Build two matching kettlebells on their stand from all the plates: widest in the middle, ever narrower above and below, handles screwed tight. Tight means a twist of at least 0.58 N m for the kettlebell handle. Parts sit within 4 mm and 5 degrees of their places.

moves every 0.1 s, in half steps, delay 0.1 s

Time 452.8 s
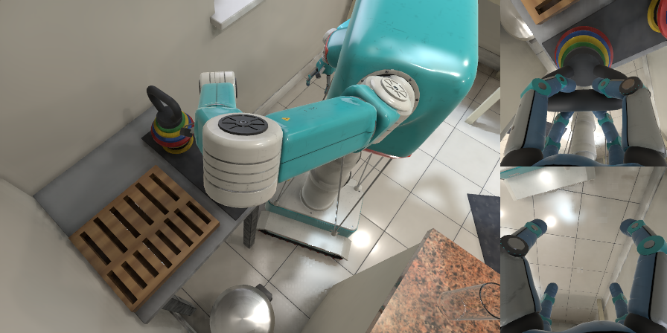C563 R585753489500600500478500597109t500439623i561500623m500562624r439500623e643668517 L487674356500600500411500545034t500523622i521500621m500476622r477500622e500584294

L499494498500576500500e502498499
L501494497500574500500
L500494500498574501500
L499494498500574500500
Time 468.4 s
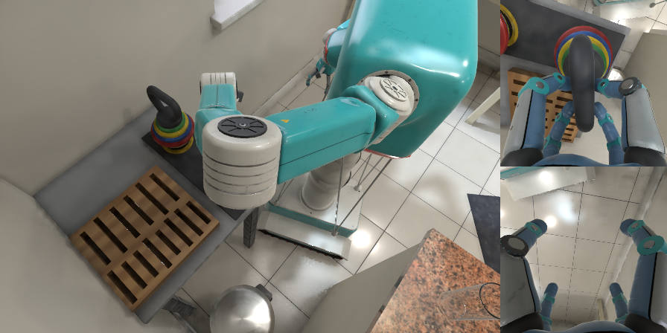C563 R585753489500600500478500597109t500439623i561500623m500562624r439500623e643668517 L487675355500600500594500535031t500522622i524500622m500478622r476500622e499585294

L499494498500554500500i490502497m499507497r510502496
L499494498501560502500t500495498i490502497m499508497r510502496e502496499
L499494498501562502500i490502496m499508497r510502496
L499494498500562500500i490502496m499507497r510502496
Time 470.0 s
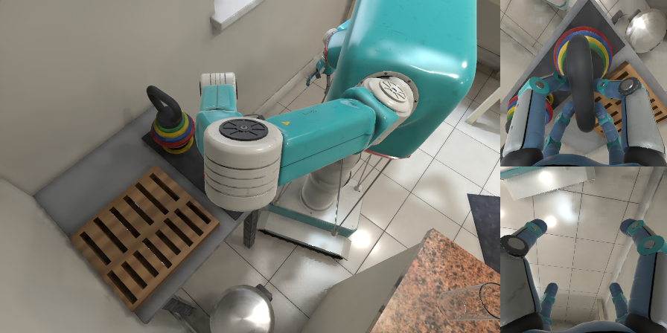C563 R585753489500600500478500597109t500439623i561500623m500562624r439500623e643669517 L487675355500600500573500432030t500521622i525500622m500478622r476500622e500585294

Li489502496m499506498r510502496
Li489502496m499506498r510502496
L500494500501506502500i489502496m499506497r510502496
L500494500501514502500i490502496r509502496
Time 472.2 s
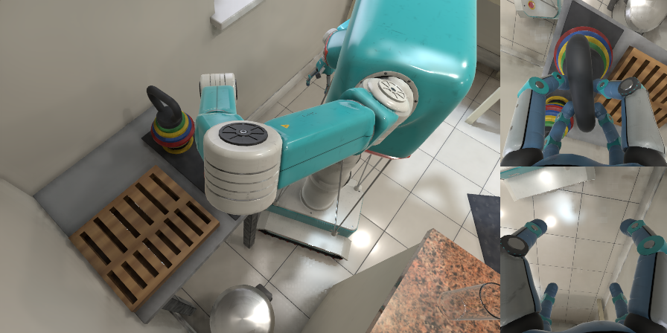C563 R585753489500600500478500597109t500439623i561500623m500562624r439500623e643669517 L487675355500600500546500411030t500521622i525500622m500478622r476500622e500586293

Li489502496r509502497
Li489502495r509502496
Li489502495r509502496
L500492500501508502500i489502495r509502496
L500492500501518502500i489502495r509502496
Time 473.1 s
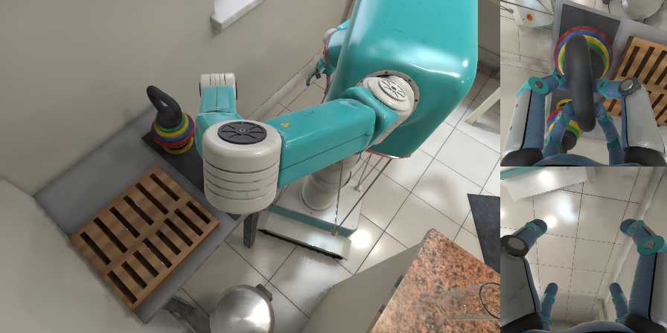C563 R585753489500600500478500597109t500439623i561500623m500562624r439500623e643668517 L486675355500600500530500405029t500521622i526500622m500478622r476500622e499586293

Li488502495r510502496
Li488502495r510502496
Lt500499500i492502498m500503499r506502498
Lt500499500i499500500m500501500r501500500
Lt500501500i501500500m500499500r499500500
Lt500503500i502500500m500498500r498500500
Lt500504500i503500500m500496500r496500500
Lt500507500i506500499m500492500r494500500
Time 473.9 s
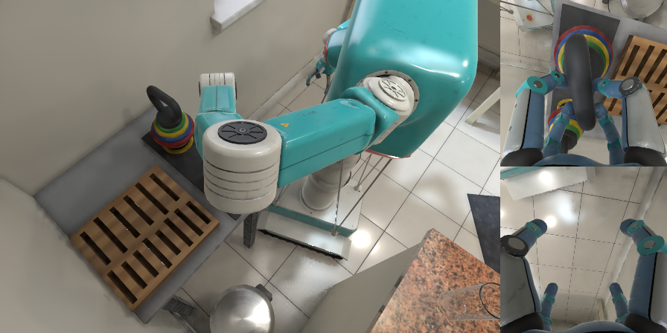C563 R585753489500600500478500597109t500439623i561500623m500562624r439500623e643668517 L486675355500600500530500404034t500523622i528500623m500476623r474500623e499586293

Lt500510501i510500499m500489500r489500500
Lt500509501i510500500r489500500
Li505500500r495500500
Li499500500r499500500
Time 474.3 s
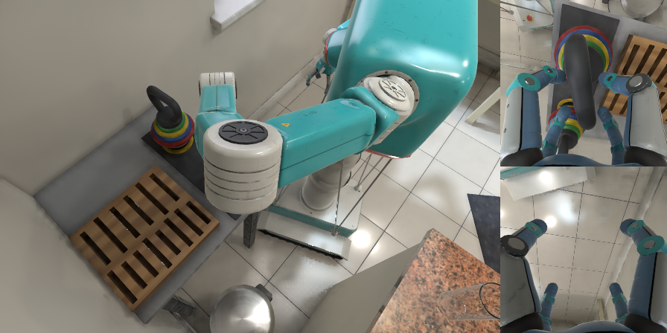C563 R585753489500600500478500597109t500439623i561500623m500562624r439500623e643668517 L486674355500600500529500404054t500534623i538500623m500466623r463500623e500585293

L502492499i497500500r502500500
L502480499t500501500
L503468501
L503458501
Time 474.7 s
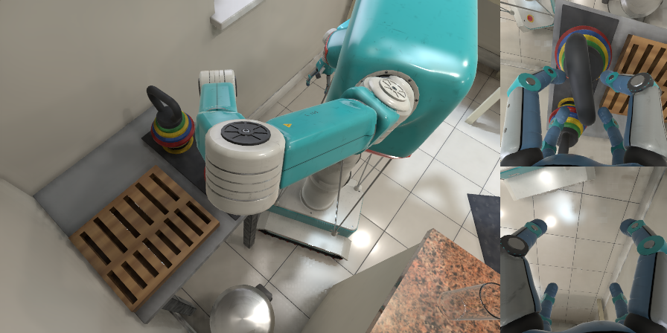C563 R585753489500600500478500597109t500439623i561500623m500562624r439500623e643668517 L486672355500600500529500404057t500535623i536500623m500465623r464500623e500585293

L500458500500486500500
L502474499500452500500
L502490499500424500500e504490503
L500496500500412500500
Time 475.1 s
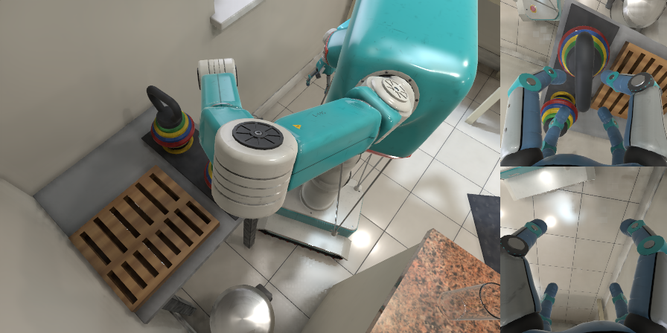C563 R585753489500600500478500597109t500439623i561500623m500562624r439500623e643668517 L487666355500600500551500414057t500535623i536500623m500465623r464500623e503583291

L500498500500410500500
L500498500500412500500e500494504
L500498500500410500500
L500496500500410500500
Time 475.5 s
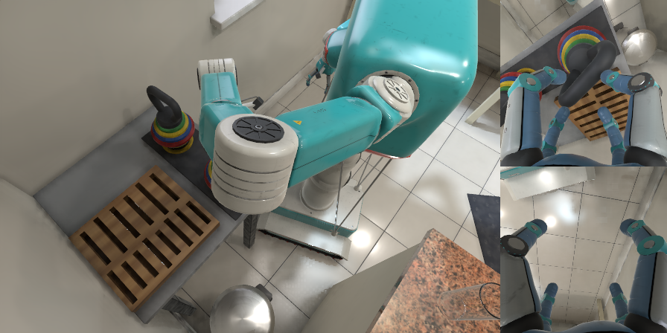C563 R585753489500600500478500597109t500439623i561500623m500562624r439500623e643668517 L487666355500600500593500464057t500535623i536500623m500465623r464500623e503581292

L502496499500410500500
L501496497500410500500e502492504
L500500500500424500500
L500504500500458500500
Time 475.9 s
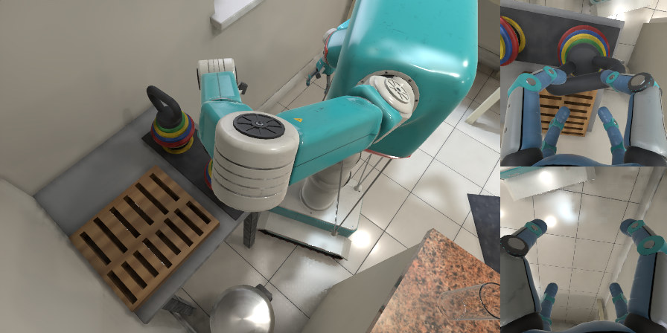C563 R585753489500600500478500597109t500439623i561500623m500562624r439500623e643668517 L487666355500600500596500529057t500535623i536500623m500465623r464500623e503580292

L502512499
L502524499
L502532499
L500530500
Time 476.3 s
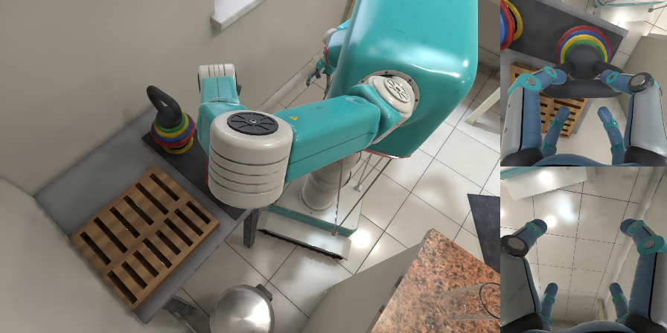C563 R585753489500600500478500597109t500439623i561500623m500562624r439500623e643668517 L487670355500600500592500540057t500535623i535500623m500465623r464500623e502581293

L500522500
hold
hold
hold
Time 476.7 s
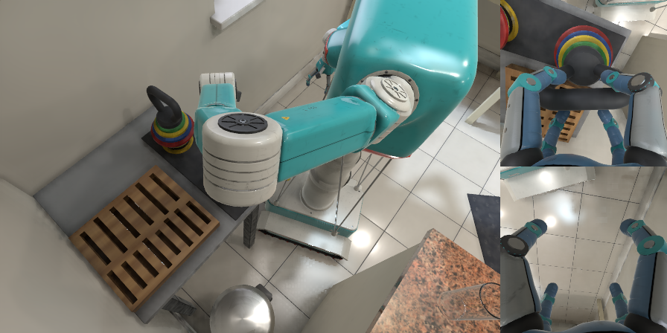C563 R585753489500600500478500597109t500439623i561500623m500562624r439500623e643668517 L487675355500600500592500539057t500535623i535500623m500465623r464500623e499583295

Lt500494500i494500500m500506500r506500500
Lt500489500i489500500m500511500r511500500
Lt500493500i493500500m500506500r507500500
Lt500492497i487500496m500512496r513500496
Lt500497500i496500500m500504500r504500500
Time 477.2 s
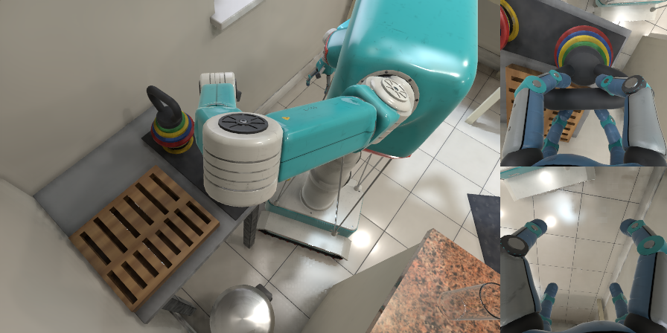C563 R585753489500600500478500597109t500439623i561500623m500562624r439500623e643668517 L487675355500600500592500539041t500527623i528500623m500472623r472500623e500583295

Lt500493498i491500497m500509497r509500497
Lt500484493i479500491m500521491r520500491
Lt500476487i469500481m500531481r530500482
Lt500479489i473500484m500528484r526500485
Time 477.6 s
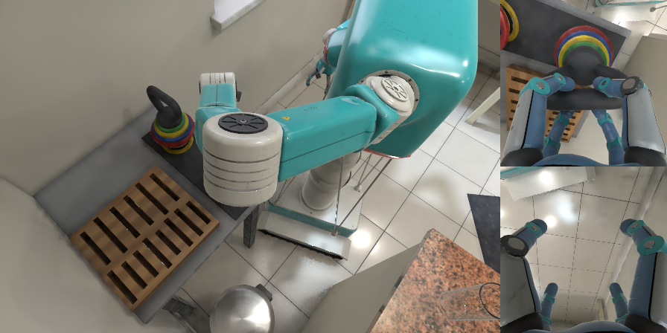C563 R585753489500600500478500597109t500439623i561500623m500562624r439500623e643668517 L487675355500600500592500539033t500524622i523500622m500477621r478500621e500583295

Lt500482491i476500486m500524487r523500487
L502494499t500483492i477500488m500522488r521500489
Lt500488495i483500493m500517493r515500493
Lt500490496i487500494m500513494r512500495
L502494499500504500500r511500495
L500494500500516500500t500490496i487500494m500513494
L500496500500524500500t500488495i485500493m500516493r514500494
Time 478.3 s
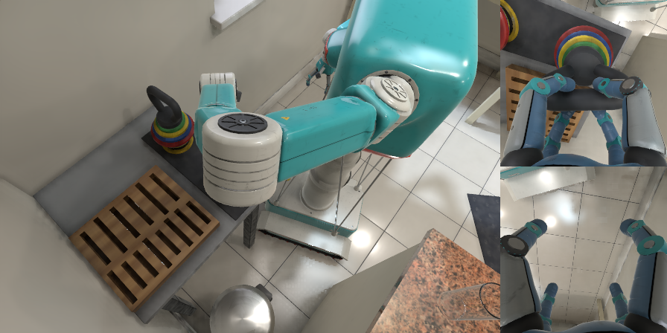C563 R585753489500600500478500597109t500439623i561500623m500562624r439500623e643668517 L487675355500600500592500538033t500524622i523500622m500477621r478500621e499583295

L502494499500528500500t500486494i483500492m500518492r516500493e501494502
L502494499500526500500t500485493i481500491m500520490r517500492
L502494499500516500500i482500491
Li483500492
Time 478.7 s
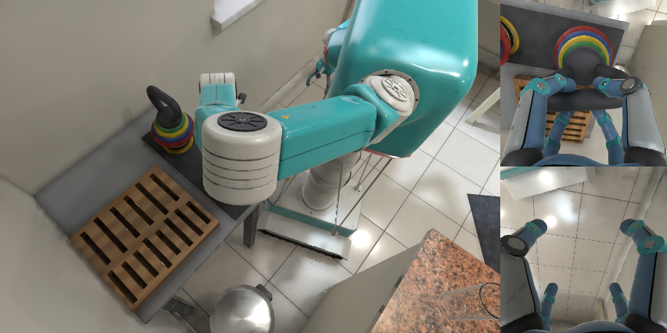C563 R585753489500600500478500597109t500439623i561500623m500562624r439500623e643668517 L487675355500600500597500523034t500524622i522500621m500477622r479500621e499583295

Lm501519491r515500493
hold
L502494499500510500500
L502494499500520500500
L502494499501524502500
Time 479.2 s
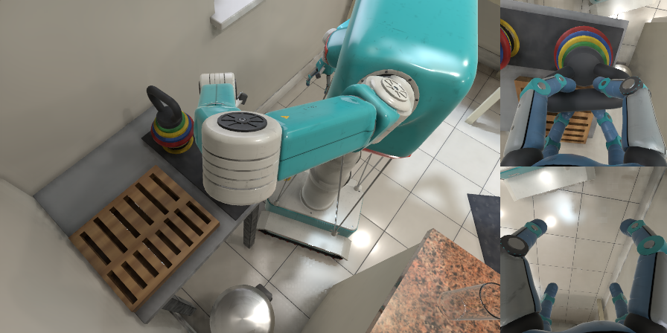C563 R585753489500600500478500597109t500439623i561500623m500562624r439500623e643668517 L487675355500600500598500520034t500524622i522500621m500477622r479500621e499583295

Lt500486493i484501492m501519491
L502494499500510500500
hold
hold
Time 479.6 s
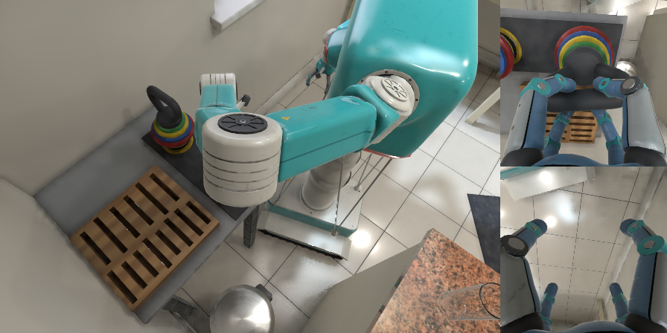C563 R585753489500600500478500597109t500439623i561500623m500562624r439500623e643668517 L487675355500600500599500511034t500524622i521500621m500477622r479500621e499583294

L502494499500518500500t500484493i483501492m501521490r516501492
L502494499500530500500
L502494499500524500500
hold
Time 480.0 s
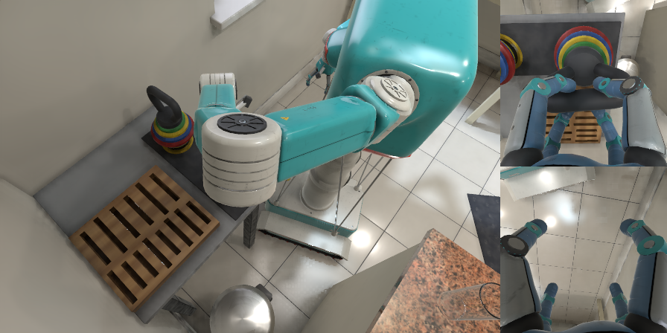C563 R585753489500600500478500597109t500439623i561500623m500562624r439500623e643668517 L487675355500600500600500502034t500524622i521500621m500477622r480500621e499584294

hold
L500494500500502500500t500488495i487501495m501516493r512501495
L500492500500496500500t500496498i495500498m500506498r504500498
L500490500500490500500t500501500i501500500m500499500r499500500
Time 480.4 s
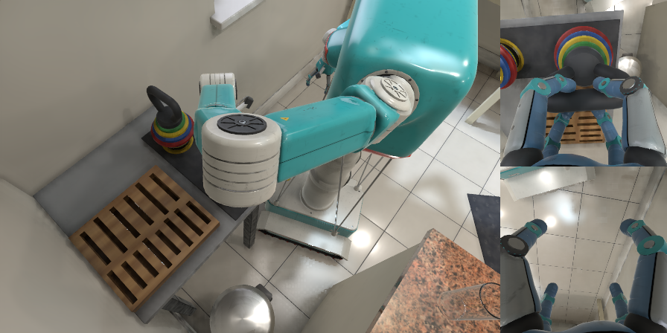C563 R585753489500600500478500597109t500439623i561500623m500562624r439500623e643668517 L487675355500600500600500501034t500524622i521500621m500477622r480500621e499584294

L500490500500488500500t500502500i502500500m500498500r498500500
L500490500t500503500i502500500m500497500r498500500
Lt500504500i503500500m500496500r497500500
L502494499t500513500i513500500m500486500r485500500
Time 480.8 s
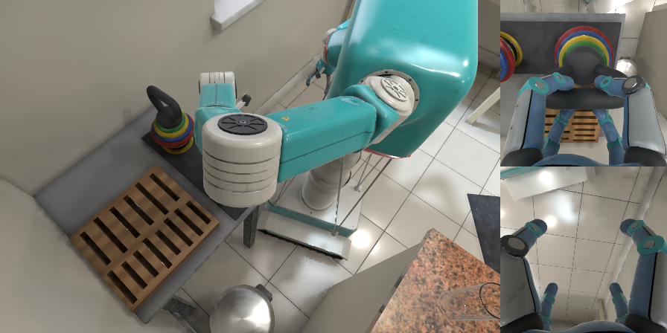C563 R585753489500600500478500597109t500439623i561500623m500562624r439500623e643668517 L487674355500600500600500508039t500527622i525500622m500474622r476500622e500584294

Li516500501m500487501r482500501
Lr487500501
Li506500501r495500501
L502498499i501500500
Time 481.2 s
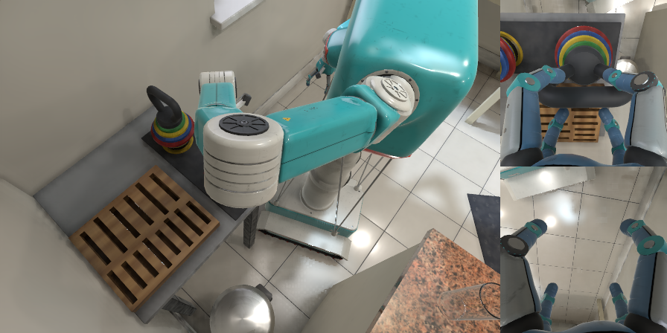C563 R585753489500600500478500597109t500439623i561500623m500562624r439500623e643668517 L487674355500600500600500507064t500539623i539500623m500462623r461500623e500583294

L502500499t500500501i499500500
hold
L502498499
hold
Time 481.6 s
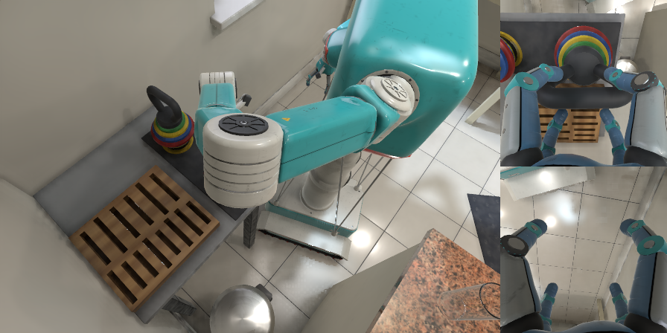C563 R585753489500600500478500597109t500439623i561500623m500562624r439500623e643668517 L487674355500600500600500507066t500540623i540500623m500461623r460500623e500584294

hold
L502488499500498500500
L502476499
L502460499501498502500
L500446500501496502500e521476489
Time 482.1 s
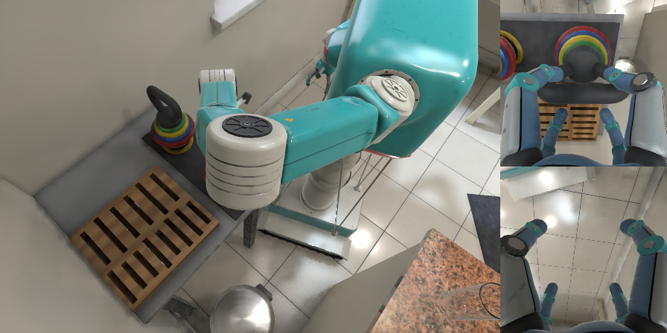C563 R585753489500600500478500597109t500439623i561500623m500562624r439500623e643668517 L487671354500600500600500508066t500540623i540500623m500461623r460500623e501583293

L499440494500494500500
L494442485498494501500t500504500i504500500m500496500r496500500
L483450464500494500500t500512500i512500500m500488500r488500500
L472460443500494500500m500488500
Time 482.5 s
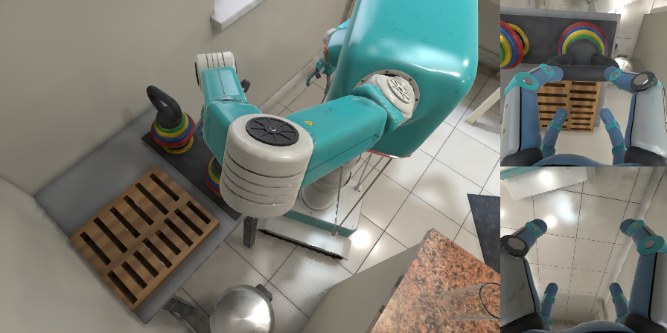C563 R585753489500600500478500597109t500439623i561500623m500562624r439500623e643668517 L486659352499600500599501512070t500542624i542500623m500459623r459500623e506579289

L464466429500492500500
L460470421499492498500
L458470418500492500500
L459470420498492501500
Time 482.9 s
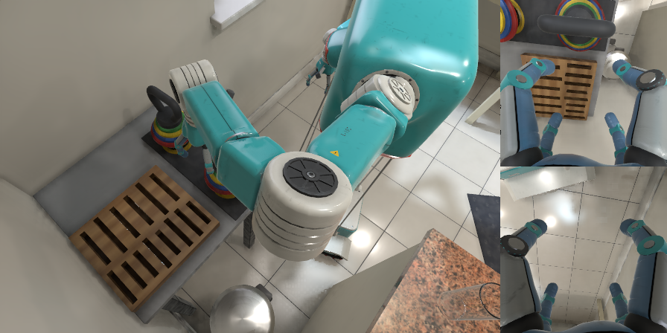C563 R585753489500600500478500597109t500439623i561500623m500562624r439500623e643668517 L478653336500600500598500518090t500552624i551500623m500449623r449500623e515582279

L465474430498492501500
L473478444500494500500
L480484463500496500500
L489490479
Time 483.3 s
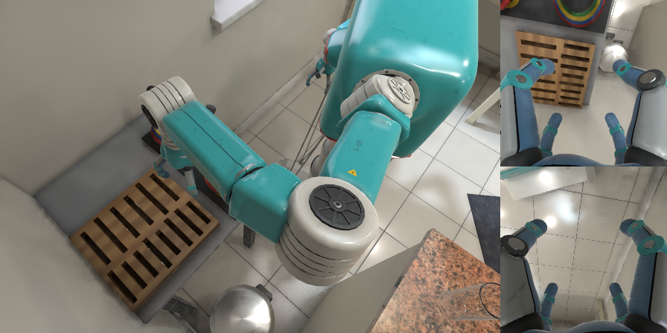C563 R585753489500600500478500597109t500439623i561500623m500562624r439500623e643668517 L471648322499600501597500523090t500552623i552500623m500448623r449500623e522586272

L495494491498498501500
hold
hold
hold
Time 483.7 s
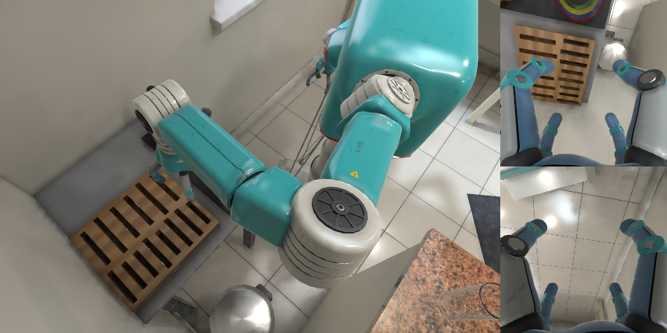C563 R585753489500600500478500597109t500439623i561500623m500562624r439500623e643668517 L470647320499600500597501524090t500552623i552500623m500448623r449500623e523586272

hold
hold
L500496500
hold
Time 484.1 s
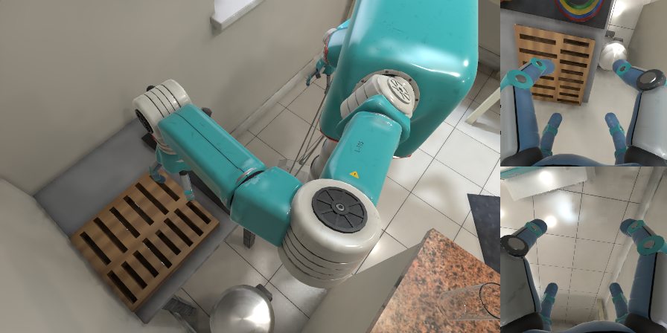C563 R585753489500600500478500597109t500439623i561500623m500562624r439500623e643668517 L470647320499600500597501524090t500552623i552500623m500448623r449500623e523586272

hold
L501496502
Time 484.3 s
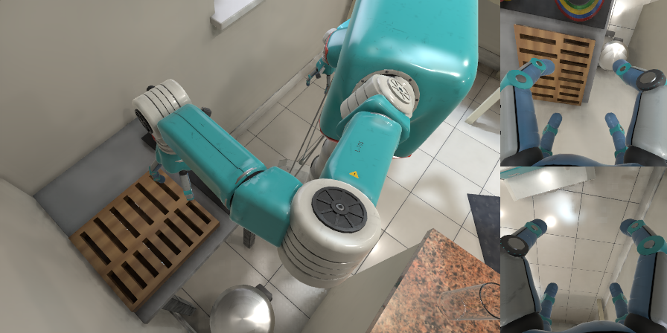C563 R585753489500600500478500597109t500439623i561500623m500562624r439500623e643668517 L470647320499600500597501524090t500552623i552500623m500448623r449500623e523586272

hold
L500496500
done
